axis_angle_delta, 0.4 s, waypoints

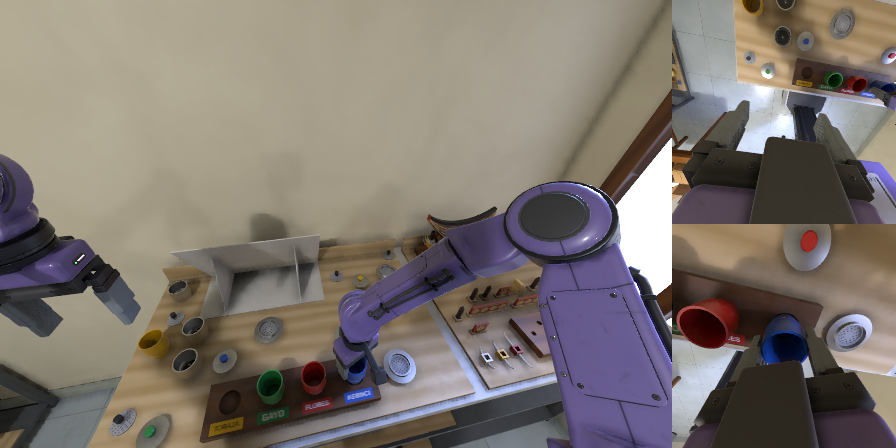R 394 -108 93, 0 0 -100, 42 -91 0, 59. L 391 301 412, 0 0 -100, 0 -100 0, 94. Base. Camera 137 -15 716, 80 -14 -58, -18 -98 0

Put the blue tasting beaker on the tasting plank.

right position: 0.0 -0.1 -0.8; rotation: 0.54 -0.01 0.84 0.1; gripper: 4.6
left position: 0.0 0.0 0.0
base: 0.0 0.0 0.0
